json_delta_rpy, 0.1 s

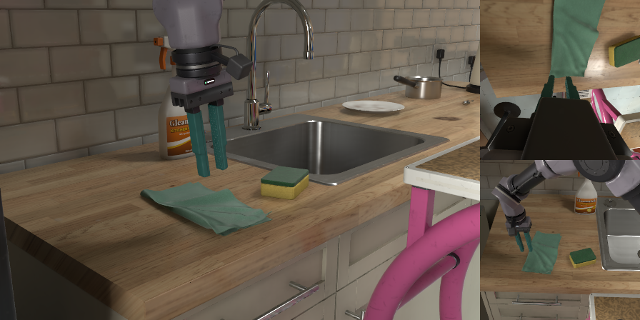R 514 420 1014, -1 -15 -99, -10 -98 15, 22. Camera -56 944 1236, 67 -69 -27, -72 -70 0

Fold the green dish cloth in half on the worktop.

{"arm": {"position": {"x": 4.2, "y": -10.2, "z": 1.6}, "rotation": {"roll": 1.9, "pitch": 0.1, "yaw": -0.1}}}
